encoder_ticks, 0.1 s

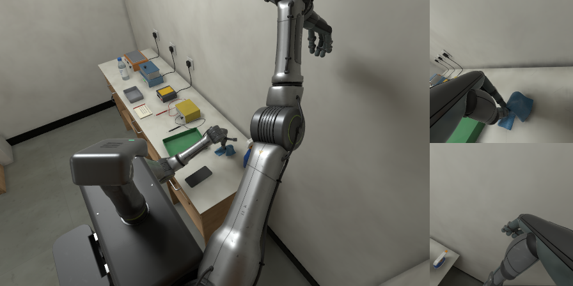R joints 120 -1 36 11 -113 33, 699 122 1627, 0 0 -100, 100 0 0, 114, tips 18 -13 147, 25 124 148, 5 125 149, -15 125 145, -33 123 122. L joints 17 23 100 -6 -90 50, 639 461 926, 4 1 -100, -67 -74 -3, 0, tips 18 -46 148, 19 -64 150, 8 -52 87, -12 -48 77, -25 -46 69. Torso joints 878. Camera 76 -340 2038, 35 57 -74, 83 -56 -3
3410,2041,2458,2176,760,2423,114,18,-13,147,25,124,148,5,125,149,-15,125,145,-33,123,122,2239,2305,3187,1976,1020,2622,0,18,-46,148,19,-64,150,8,-52,87,-12,-48,77,-25,-46,69,878

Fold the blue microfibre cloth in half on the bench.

3409,2041,2458,2176,760,2423,114,18,-13,147,25,124,148,5,125,149,-15,125,145,-33,123,122,2194,2300,3247,1966,1027,2626,0,18,-47,148,20,-62,149,8,-52,86,-12,-48,77,-25,-46,70,878
